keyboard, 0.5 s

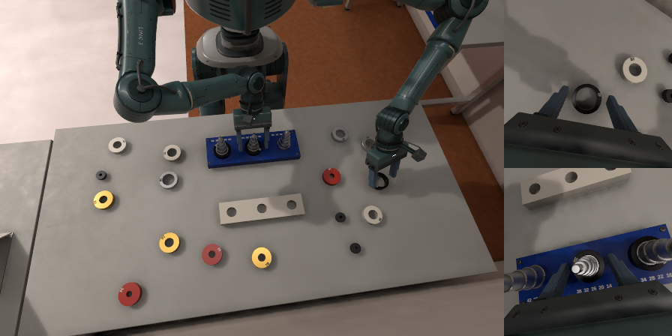R 30 746 398, 7 87 -49, -99 1 -13, 71. L 433 755 294, 22 87 -45, -89 -1 -46, 71. Base. Camera 787, 3 92 39, 100 -3 0

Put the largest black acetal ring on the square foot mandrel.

R> a1 r67 L> f13 x27
